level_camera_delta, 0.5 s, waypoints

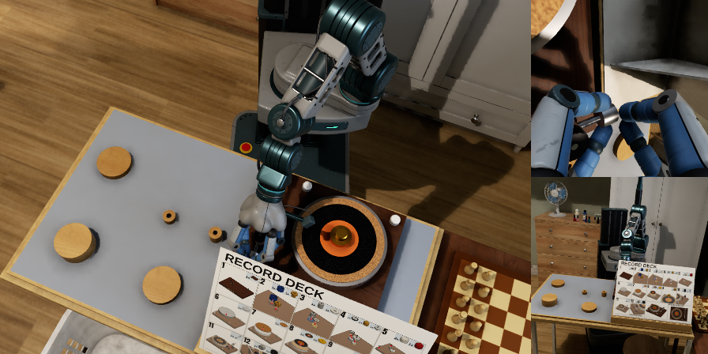R -17 1173 390, -23 77 -59, -85 -45 -26, 21, tips 0 -27 157, 13 0 151, 0 13 151, -26 0 156. Base. Camera 2053, 1 89 45, 100 -1 0

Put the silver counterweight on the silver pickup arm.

R505502511500500500485t500509497i500500500m500500500r515500493 B500500500
